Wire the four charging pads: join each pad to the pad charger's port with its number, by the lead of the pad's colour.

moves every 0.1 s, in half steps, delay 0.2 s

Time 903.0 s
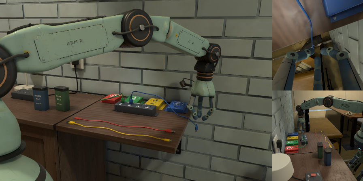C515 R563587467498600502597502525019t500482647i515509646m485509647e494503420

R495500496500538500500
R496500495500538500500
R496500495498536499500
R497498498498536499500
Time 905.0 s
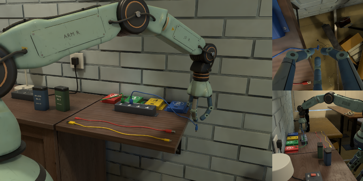C515 R561587465500600500538500408019t500482647i515509646m485509647e492496420

R500506503499536502500
R502506501500534500500
R501506498501530498500
R501506498500522500500
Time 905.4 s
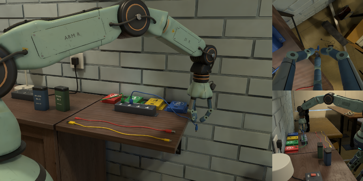C515 R561589465499600500512500401019t500482647i515509646m485509647e492497421

R500504500500516500500
hold
R500500500500502500500
hold
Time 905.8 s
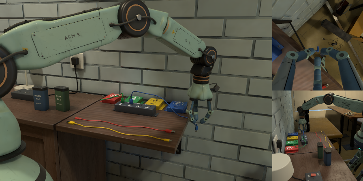C515 R561590465500600500499500400019t500482647i515509646m485509647e492497420

hold
R500506500
R498512499
R498518499
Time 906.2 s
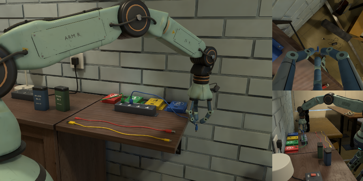C515 R561590465499600500499500400019t500482647i515509646m485509647e493498421

R500520500
R500520500
R500518500
R498514499
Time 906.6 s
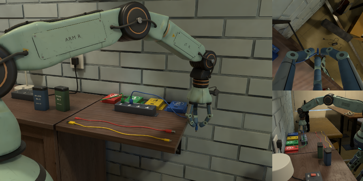C515 R561594465499600500499500400019t500482647i515509646m485509647e493500421

R500512500
R500506500
hold
hold
